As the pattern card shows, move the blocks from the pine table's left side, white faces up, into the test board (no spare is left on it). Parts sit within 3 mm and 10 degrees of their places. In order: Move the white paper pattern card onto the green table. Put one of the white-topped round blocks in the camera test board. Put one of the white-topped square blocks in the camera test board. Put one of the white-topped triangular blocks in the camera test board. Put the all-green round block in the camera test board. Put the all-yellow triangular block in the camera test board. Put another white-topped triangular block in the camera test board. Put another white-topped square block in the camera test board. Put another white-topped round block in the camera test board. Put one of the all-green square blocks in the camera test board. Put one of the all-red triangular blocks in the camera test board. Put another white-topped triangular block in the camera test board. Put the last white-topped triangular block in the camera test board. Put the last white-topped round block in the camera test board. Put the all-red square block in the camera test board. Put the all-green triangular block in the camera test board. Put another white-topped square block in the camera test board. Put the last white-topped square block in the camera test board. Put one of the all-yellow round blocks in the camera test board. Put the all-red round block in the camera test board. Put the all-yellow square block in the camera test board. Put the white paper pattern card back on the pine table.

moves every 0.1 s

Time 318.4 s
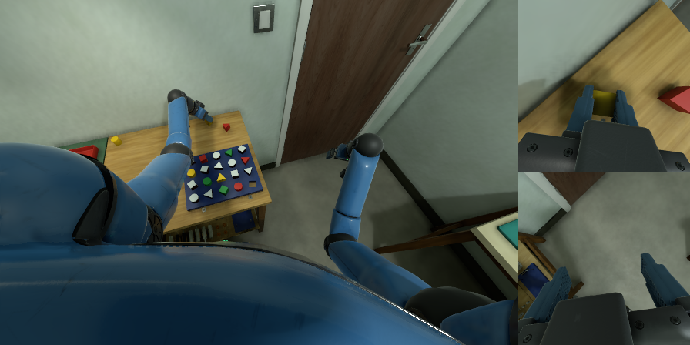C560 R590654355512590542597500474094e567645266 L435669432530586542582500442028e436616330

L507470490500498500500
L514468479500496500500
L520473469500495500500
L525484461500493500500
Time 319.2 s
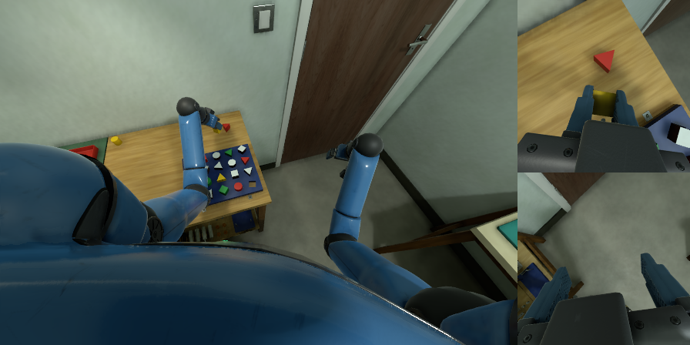C560 R590654356512590542597500474094e567645266 L454655402520585548592501460028e448640305

L529500455499492500500
L530501454499491500500
L530501454500491499500
L529501455500492499500
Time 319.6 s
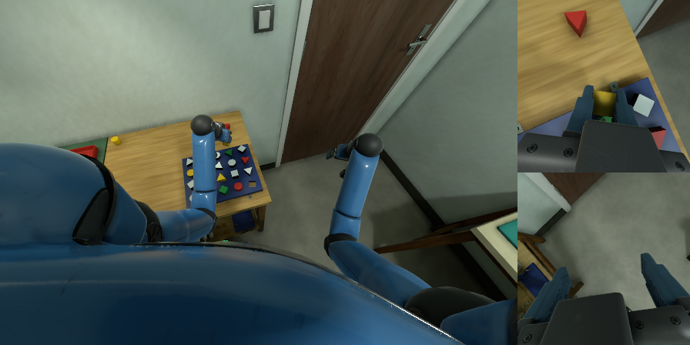C560 R590654356512590542597500474094e567645266 L467655382514585550596500473028e454648287

L529501455499492500500
L529500455499491500500
L529501454499491500500
L529501454500492500500
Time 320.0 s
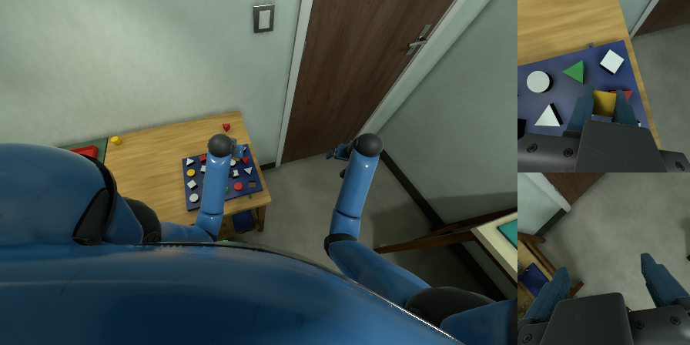C560 R590654356512590542597500474094e567645266 L478655364508586551599500485028e457652271

L529500455500492500500
L529501454499492499500
L529502455499492499500
L524507462500493500500
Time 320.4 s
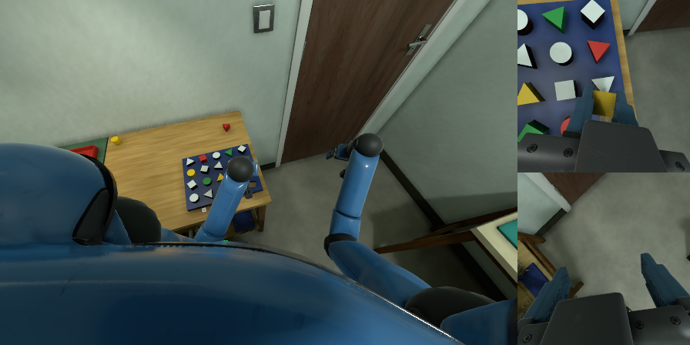C560 R590654356512590542597500474094e567645266 L492656342501585552600500499028e454652260

L518511472500495500500
L510509484499497500500
L504504494
hold
